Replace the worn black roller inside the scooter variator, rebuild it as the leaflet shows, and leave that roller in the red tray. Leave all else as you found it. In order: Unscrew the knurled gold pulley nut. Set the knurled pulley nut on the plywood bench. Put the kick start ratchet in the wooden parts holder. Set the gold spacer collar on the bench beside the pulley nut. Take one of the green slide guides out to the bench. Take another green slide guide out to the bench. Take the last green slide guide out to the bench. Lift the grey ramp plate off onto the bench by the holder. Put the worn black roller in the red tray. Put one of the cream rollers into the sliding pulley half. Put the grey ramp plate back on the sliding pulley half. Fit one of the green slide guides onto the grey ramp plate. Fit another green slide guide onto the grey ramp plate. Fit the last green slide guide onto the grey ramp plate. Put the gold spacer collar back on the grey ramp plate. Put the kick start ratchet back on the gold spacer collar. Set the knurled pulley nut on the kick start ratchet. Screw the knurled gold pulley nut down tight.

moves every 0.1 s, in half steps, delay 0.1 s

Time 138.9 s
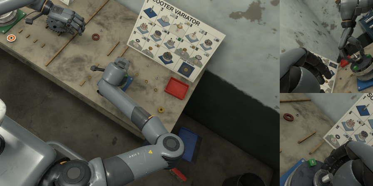C565 R520747381500600500536500593036t517519624i526573624m506572625r487540564e558682281 L470728419552584487418554521031t517477623i526430624m506429625r485429621e361693374

R500494500t501508499m500497499r500500497
R500490500r500500497e502488500
R500488500r500500497
R498488500
R500486500r500501497
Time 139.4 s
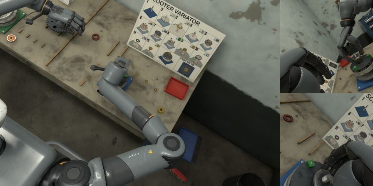C565 R520745381500600500536500593036t516520624i526573624m506571624r487540560e559680281 L470728419552584487418554521031t517477623i526430624m506429625r485429621e361693375

R500488498
R500488498t501509498
R500488500i500494499r500501499
R500486500t501510498m500496499
R500488500r500502499
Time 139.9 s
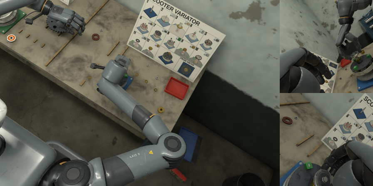C565 R520742381500600500536500593035t517520623i526573624m506572624r487542557e559679281 L470728419552584487418554521031t517477623i526430624m506429625r485429621e361693375

R500488500
R500488500
R500490498
R500492498
hold
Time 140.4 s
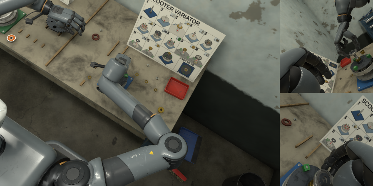C565 R520739380500600500536500593035t517520623i526573624m506571624r486543556e559677280 L470728419552584487418554521031t517477623i526430624m506429625r485429621e361693375

hold
R500498500
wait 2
R496500504
R489500507500500502500
R483498513
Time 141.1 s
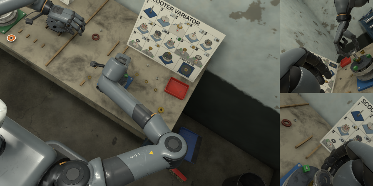C565 R519738381500600500536500593035t517520623i526573624m506571624r486543556e559677281 L470728419552584487418554521031t517477623i526430624m506429625r485429621e361693375

R479498516
R476500522
R474502524
R470502524e486502529
R472504524e483502533
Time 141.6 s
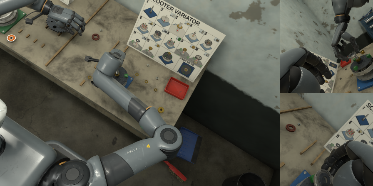C565 R513739386499600500536501593035t517520623i526573624m506571624r486543556e556679287 L470728419552584487418554521031t517477623i526430624m506429625r485429621e361693375

R472506524e483504531
R470508524
R472504524
R470506524
R472510522
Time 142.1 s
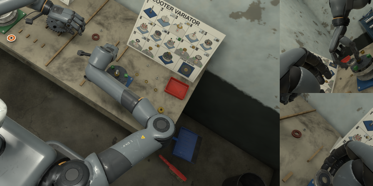C565 R505740393499600499536501593035t517520623i526573624m506571624r486543556e551680296 L470728419552584487418554521031t517477623i526430624m506429625r485429621e361693375

R474512520
R476514520
R478518518
R481524515
R483528513
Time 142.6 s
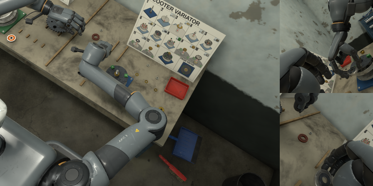C565 R499745399499600500536501593035t517520623i526573624m506571624r486543556e546684303 L470728419552584487418554521031t517477623i526430624m506429625r485429621e361693375

R485530511
R487532511e485512511
R489534507e487512509
R492534505e489516507
R494536504e490520503
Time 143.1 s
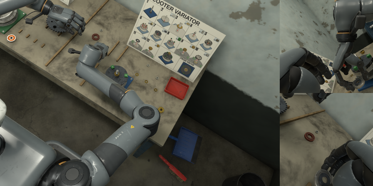C565 R495754401499600500536501593035t517520623i526573624m506571624r486543556e541688307 L470728419552584487418554521031t517477623i526430624m506429625r485429621e361693374

R494534504e490518503
R498536500e492518501
R498536498e494520500
R500530500502500500500e494516500
R500530500
